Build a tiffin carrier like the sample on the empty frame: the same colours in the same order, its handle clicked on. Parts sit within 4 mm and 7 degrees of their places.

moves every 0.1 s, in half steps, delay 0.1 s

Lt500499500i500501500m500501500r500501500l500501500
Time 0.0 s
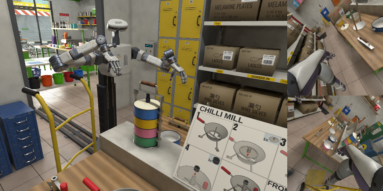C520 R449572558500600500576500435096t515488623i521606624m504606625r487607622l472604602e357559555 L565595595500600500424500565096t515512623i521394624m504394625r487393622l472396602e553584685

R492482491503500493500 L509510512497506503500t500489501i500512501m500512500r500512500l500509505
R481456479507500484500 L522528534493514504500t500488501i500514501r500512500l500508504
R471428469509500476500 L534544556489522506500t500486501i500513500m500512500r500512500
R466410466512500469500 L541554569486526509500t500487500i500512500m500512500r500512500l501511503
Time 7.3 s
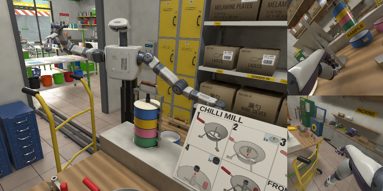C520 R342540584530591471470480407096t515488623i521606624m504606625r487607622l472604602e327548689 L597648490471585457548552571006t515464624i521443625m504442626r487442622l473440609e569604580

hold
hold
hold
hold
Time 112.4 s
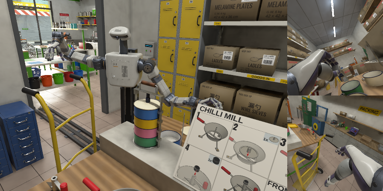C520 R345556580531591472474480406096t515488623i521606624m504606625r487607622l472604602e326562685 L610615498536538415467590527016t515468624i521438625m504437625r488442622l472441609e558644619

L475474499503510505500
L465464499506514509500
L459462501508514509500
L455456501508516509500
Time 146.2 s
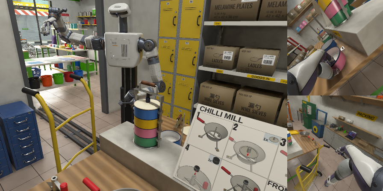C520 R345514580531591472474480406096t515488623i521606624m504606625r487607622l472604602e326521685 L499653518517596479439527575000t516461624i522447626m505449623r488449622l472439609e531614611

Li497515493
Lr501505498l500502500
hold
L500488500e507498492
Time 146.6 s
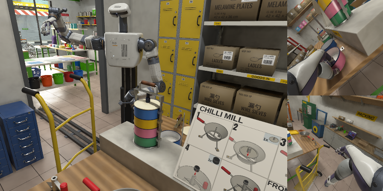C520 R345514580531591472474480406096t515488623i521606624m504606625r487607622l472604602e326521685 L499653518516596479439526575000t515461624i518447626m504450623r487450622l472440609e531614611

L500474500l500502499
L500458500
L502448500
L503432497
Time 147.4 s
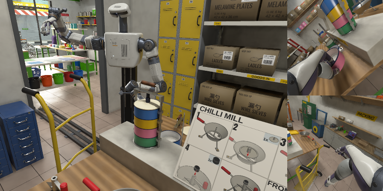C520 R344514580531591472474480406096t515488623i521606624m504606625r487607622l472604602e326521685 L501630516515596478443526578000t516461624i518447626m504450623r487451622l472442609e537611605

L539402471500522500500e549474463
L544404466500522500500
L549406463500524500500
L554412458498524498500
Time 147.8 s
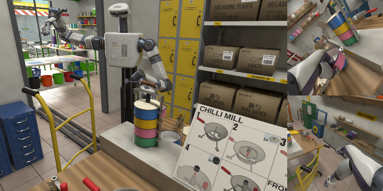C520 R345514580531591472474480406096t515488623i521606624m504606625r487607622l472604602e326521685 L509613511512597477454526585000t516461624i519447626m504450623r488450622l472442609e544607599

L559420453498524498500
L565428449500524500500e557450471
L570430446500522500500e558446473
L572434446498522500500e552448477
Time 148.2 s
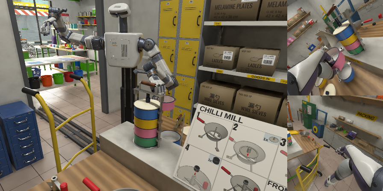C520 R345514580531591472474480406096t515488623i521606624m504606625r487607622l472604602e326520685 L522595500508597475472526592000t516461624i519447626m504450623r488450622l473442609e558595590

L574436443498522500500
L574448443498524500500
L572462444498522500500
L574478443498522498500
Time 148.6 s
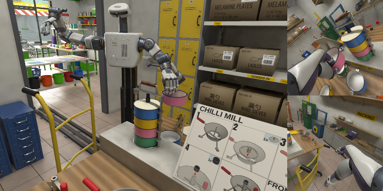C520 R345514580531591472474480406096t515488623i521606624m504606625r487607622l472604602e326521685 L537583488503597474487526596000t516461624i519447626m504450623r488450622l473442609e566585586

L574492443498522498500
L572504444498522500500
L572506444498522500500
L572508444498520500500t500480492m500501500l499500500
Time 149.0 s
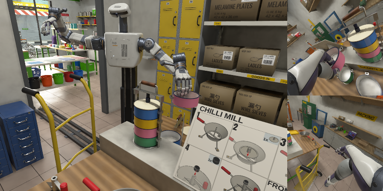C520 R345514580531591472474480406096t515488623i521606624m504606625r487607622l472604602e326521685 L550581477499596474501526596000t516461624i519447626m504450623r488450622l473442609e570580584

L570508444498520498500
L561508450500518498500
L550506459500516498500
L529504475500510500500
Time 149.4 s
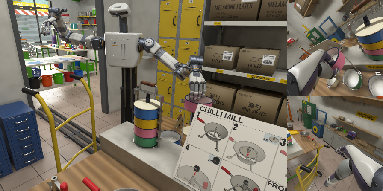C520 R345514580531591472474480406096t515488623i521606624m504606625r487607622l472604602e326521685 L564583466495596474515527595000t516461624i519447626m504450624r488450622l472442609e570573577

L510502492498504500500
hold
hold
hold
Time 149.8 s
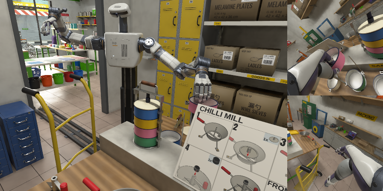C520 R345514580531591472474480406096t515488623i521606624m504606625r487607622l472604602e326521685 L568583463494596474519527594000t516461624i519447626m504450624r488450622l472442609e569571574

L500516500499506496500
L500532498499510496500
L500546498t499480492r500503499l500501500
L500544500
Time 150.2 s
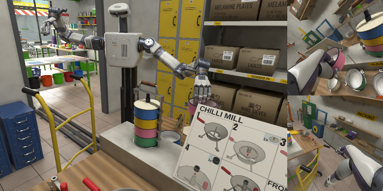C520 R345514580531591472474480406096t515488623i521606624m504606625r487607622l472604602e326521685 L567588463495596474523527594000t516461624i519447626m504450624r488450622l472442609e568573575

L500528502
hold
hold
L498498500
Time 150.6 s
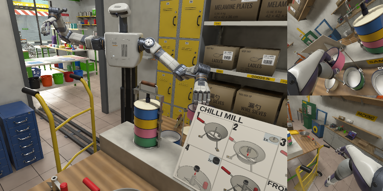C520 R345514580531591472474480406096t515488623i521606624m504606625r487607622l472604602e326521685 L568593463494596474523527593000t516461624i519447626m504450624r487450623l472442609e568574575

hold
hold
L500508500
L500520500500502498500
L500526500
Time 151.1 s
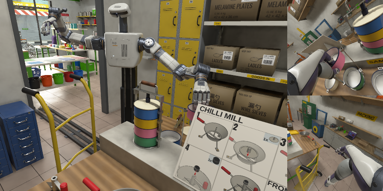C520 R345514580531591472474480406096t515488623i521606624m504606625r487607622l472604602e326521685 L567594463495596474523527593000t516461624i519447626m504450624r487450623l472442609e568575575

L500530500
L498544500498500500500t498480492
L498562502
L500576500
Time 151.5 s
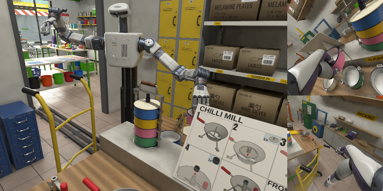C520 R345514580531591472474480406096t515488623i521606624m504606625r487607622l472604602e326521685 L567600463495596474524527593000t515461624i519447626m504450624r487450623l472442609e567577576

L500584500
L500588500
L500590500
L500586500
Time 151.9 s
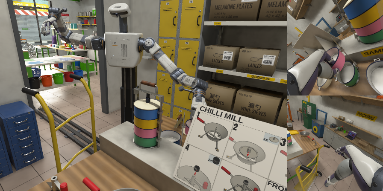C520 R345514580531591472474480406096t515488623i521606624m504606625r487607622l472604602e326521685 L567620463495596474524527593000t515461624i519447626m504450624r487450623l472442609e561583577

L500580500
L500564500
L500546500
L498530500
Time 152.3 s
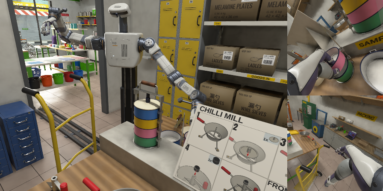C520 R345514580531591472474480406096t515488623i521606624m504606625r487607622l472604602e326521685 L567635462495596474524527593000t515461624i519447626m504450624r487450623l472442609e557586575

L498522502
L500512502
L500504500
hold
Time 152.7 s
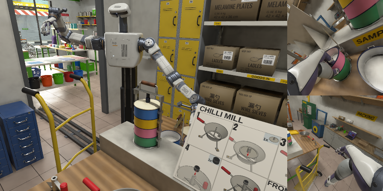C520 R345514580531591472474480406096t515488623i521606624m504606625r487607622l472604602e326521685 L567639463495596473524527593000t515461624i519447626m504450624r487450623l472442609e556586574

hold
Lt499490497i501509497r500502499
Lt501500500i500501500m500501500r500501500
Lt500502500i499498500m500498500r500498500l500498500
Lt500504500i499496500m500495500r500496500l500497500
Lt499510499i499488499m500488500r500485499l500491500
Lt499516499i501483499m500487500r500480499l500487500
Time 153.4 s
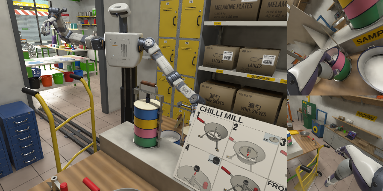C520 R345514580531591472474480406096t515488623i521606624m504606625r487607622l472604602e326521685 L567639463495596473524527593005t516465624i518444626m504446624r487447623l472440609e555586574

Lt499511500i502487499m500486501r501483500l500490500
Lt500505500r501492500l500494500
Li502499500m500495501
hold
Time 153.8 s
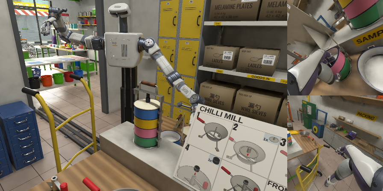C520 R345514580531591472474480406096t515488623i521606624m504606625r487607622l472604602e326521685 L567639463495596473524527593032t515477624i520429625m504431625r488429622l472428609e555586574

L500484500
L500454500
L504436511
L511436534
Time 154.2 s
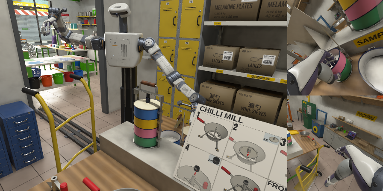C520 R345514580531591472474480406096t515488623i521606624m504606625r487607622l472604602e326521685 L567633463495596473524527593032t515477624i521430625m504430625r488429622l472428609e559586577

L520454557500496502500
L530472571500490502500
L540490573500482502500
L553504564500472502500
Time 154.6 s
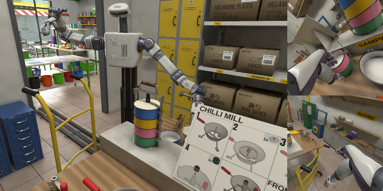C520 R345514580531591472474480406096t515488623i521606624m504606625r487607622l472604602e326521685 L572625475496596473519527594032t515477624i521430625m504430625r488429622l472428609e568587592

L559516555500464502500
L560524553500462500500
L563530556500460500500
L565532556500460502500
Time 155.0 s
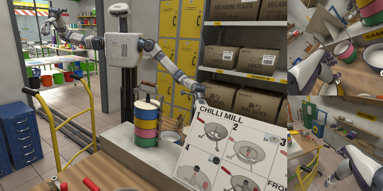C520 R345514580531591472474480406096t515488623i521606624m504606625r487607622l472604602e326521685 L585628486502596473495528596032t515477624i521430625m504430625r488429622l472428609e570591605

L565538556500462502500
L563544554502462500500
L555544547502466500500
L542536536500472500500
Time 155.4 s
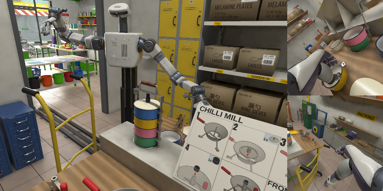C520 R345514580531591472474480406096t515488623i521606624m504606625r487607622l472604602e326521685 L598636498508596474469527591032t515477624i521430625m504430625r488429622l472428609e565597612

L528526525500480500500
hold
L502502502
hold
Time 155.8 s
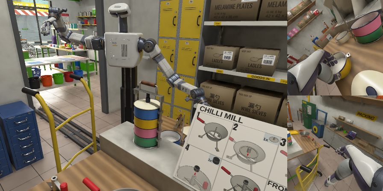C520 R345514580531591472474480406096t515488623i521606624m504606625r487607622l472604602e326521685 L603641502511596475459527587032t515477624i521430625m504430625r488429622l472428609e562599613

hold
L500516498
L500532500
L500542500
L500542498
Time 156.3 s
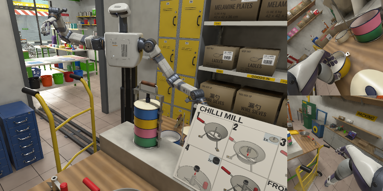C520 R345514580531591472474480406096t515488623i521606624m504606625r487607622l472604602e326521685 L603644502511596476459527587032t515477624i521430625m504430625r488429622l472428609e561599613

L500540500
L500536500
L500522500
hold
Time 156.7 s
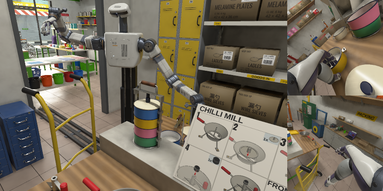C520 R345514580531591472474480406096t515488623i521606624m504606625r487607622l472604602e326521685 L603652502511596475459527587032t515477624i521430625m504430625r488429622l472428609e560601611

hold
hold
Lt500496500i500504500m500504500r500506500l500505500
hold
Lt500496500i500504500m500504500r500506500l500505500
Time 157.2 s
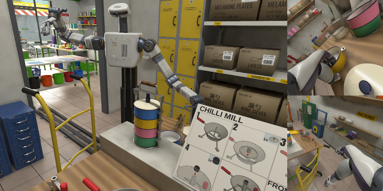C520 R345514580531591472474480406096t515488623i521606624m504606625r487607622l472604602e326521685 L603653502511596475459527587027t515474624i521433625m504433625r488433622l472431609e560601611

Lt500497500i500504500m500504500r500506500l500505500
Lt500497500i500504500m500504500r500506500l500505500
Lt500497500i500504500m500504500r500506500l500505500
Lt500497500i500504500m500504500r500506499l500505500
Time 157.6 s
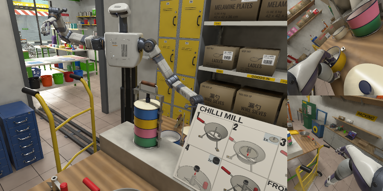C520 R345514580531591472474480406096t515488623i521606624m504606625r487607622l472604602e326521685 L603653502511596475459527587019t515471624i521437625m504438625r488440622l472437609e560601611

Lt500497500i500504500m500504500r500506499l500501500
Lt500497500i500504500m500504500r500506500l500499500
Lt500502500i500504500m500504500
Li500504500m500504500r500503500
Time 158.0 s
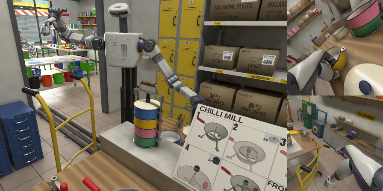C520 R345514580531591472474480406096t515488623i521606624m504606625r487607622l472604602e326521685 L603653502511596475459527587011t515468624i521441625m504442625r488447622l472438609e560601611

Li500504500m500504500
Li500505500m500505500
Li500505500m500505500
Lt500496500i500501500m499500500
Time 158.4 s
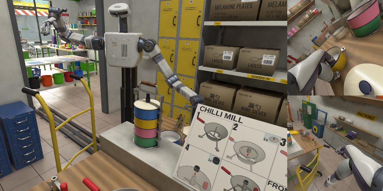C520 R345514580531591472474480406096t515488623i521606624m504606625r487607622l472604602e326521685 L603653502511596475459527587008t515471624i521447626m504448625r488448622l472437609e560601611

Lt501488498i500504498m500501499r500502499l500501500
Lt501481495i499507496m500502498r500502499
Lt502480492i499510495m501504497r500503499
L500500500t501483493l501501500
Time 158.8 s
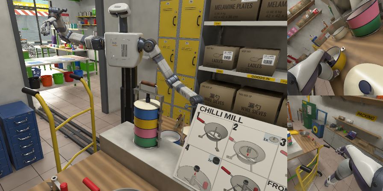C520 R345514580531591472474480406096t515488623i521606624m504606625r487607622l472604602e326521685 L603653502511596475459527587000t516463623i520448624m504450623r487449621l472438609e560601611

Lt501483494i499512496m500504499r501504498
Lt501484494i499512495
Lt501483494i500513495l500501500
Lt501482493m500504498
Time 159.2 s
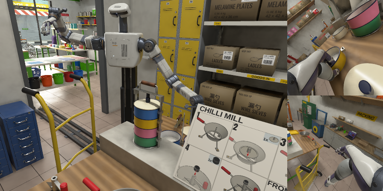C520 R345514580531591472474480406096t515488623i521606624m504606625r487607622l472604602e326521685 L603653502511596475459527587000t516463623i520449625m504451624r488450621l473439609e560601611

Li500513495r500503499
hold
L500498500
L500488500
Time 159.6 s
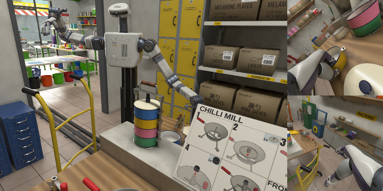C520 R345514580531591472474480406096t515488623i521606624m504606625r487607622l472604602e326521685 L603653502511596475459527587000t517463623i524450625m504452624r487450621l473439609e560601611

L500474500
L500458500
L498446500
L498432500
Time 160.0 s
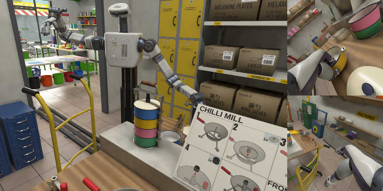C520 R345514580531591472474480406096t515488623i521606624m504606625r487607622l472604602e326521685 L603646502511596476459527587000t517463623i524450625m504452623r487450621l473439609e561600613

L500420498
L494408493500506498500
L490400490500512500500t499481493i496513494m501503499r501504498l501501500
L489394486500516500500
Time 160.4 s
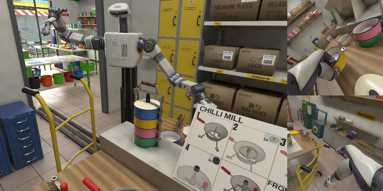C520 R345514580531591472474480406096t515488623i521606624m504606625r487607622l472604602e326521685 L602628501510596475462527589000t517463623i523449625m504452624r487450621l473439609e566596614

L486394483500516500500
L481394479500516500500
L478392474500518500500
L473396471500520500500
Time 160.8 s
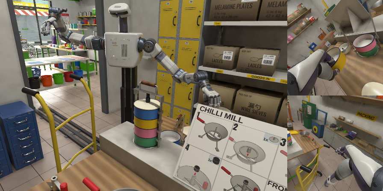C520 R345514580531591472474480406096t515488623i521606624m504606625r487607622l472604602e326521685 L599609497508596475471527592000t516463623i520449625m505452624r488450621l473440609e573589611

L470400465500520500500
L465406460498522500500
L460414455498522500500
L452436447500522500500e509460445
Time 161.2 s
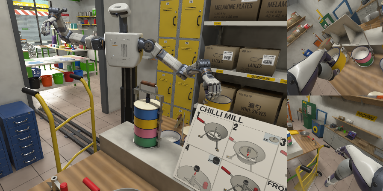C520 R345514580531591472474480406096t515488623i521606624m504606625r487607622l472604602e326521685 L591587489503596474487527596000t516463623i520449625m505452624r488450621l473440609e580576601

L446456440500524500500
L443482436498524500500
L443496436498524500500
L441506435498524500500
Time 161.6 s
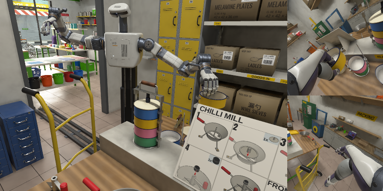C520 R345514580531591473474480406096t515488623i521606624m504606625r487607622l472604602e326521685 L579582476499597474503526596000t516463624i520449625m505452624r488450621l473440609e579571588

L443506434498524500500
L449506441498520500500t499481493r500502499l499501500
L457504452498516500500
L474502473498510498500
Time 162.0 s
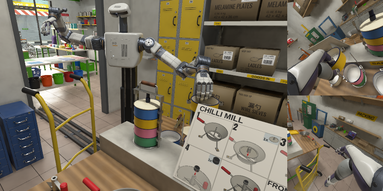C520 R345514580531591473474480406096t515488623i521606624m504606625r487607622l472604602e326521685 L569583464495596474518526595000t516463624i520449625m505452624r487450621l472441609e571570576

hold
hold
L500498502m500504498r501503499l501502500
hold
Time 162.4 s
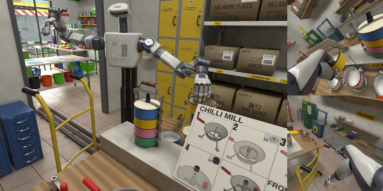C520 R345514580531591472474480406096t515488623i521606624m504606625r487607622l472604602e326521685 L568583463495596474519527594000t516463624i520449625m505452624r487450621l472441609e570570575

L498508498497498503500
L498526498495498503500
L498542498494498501500
L500546500496498501500
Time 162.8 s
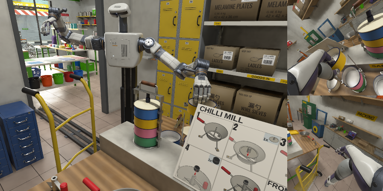C520 R345514580531591472474480406096t515488623i521606624m504606625r487607622l472604602e326521685 L567588462494596471518529594000t516463624i520449625m505452624r488451621l473442609e570573576

L502534500
L500516500
hold
hold
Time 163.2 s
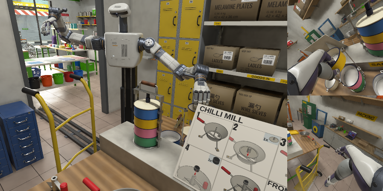C520 R345514580531591472474480406096t515488623i521606624m504606625r487607622l472604602e326521685 L567593462494595471517530594000t516463624i520449625m505452624r488451621l473442609e569575577

hold
L500510502t498481493i500514494r500502499l499501500
L500520500500502498500
L500526500
L500526500t497480492i495511495
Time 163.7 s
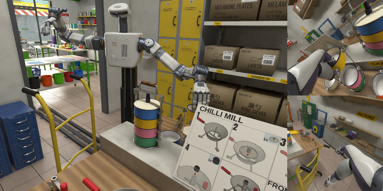C520 R345514580531591472474480406096t515488623i521606624m504606625r487607622l472604602e326521685 L567595462494595471518530594000t517464624i524450625m505453624r487450621l473442610e569575578

L500540500500502500500
L500556500
L500572500i499512495l500502499
L500584500
